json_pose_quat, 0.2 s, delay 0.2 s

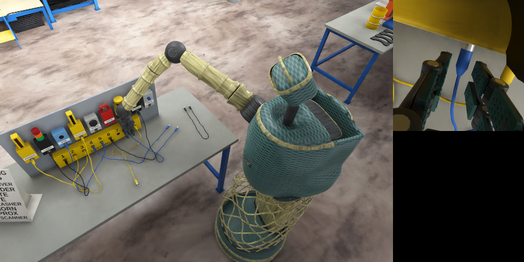R 746 -603 76, 2 -7 -100, -95 -30 0, 30. Base. Camera 683 604 1433, -21 -61 -76, -95 32 1
{"arm": {"position": [0.746, -0.603, 0.076], "rotation": [0.023, 0.807, -0.589, 0.030], "gripper": 0.030}, "base": [0.000, 0.000, 0.000]}

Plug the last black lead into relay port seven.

{"arm": {"position": [0.743, -0.595, 0.078], "rotation": [0.023, 0.806, -0.591, 0.031]}}
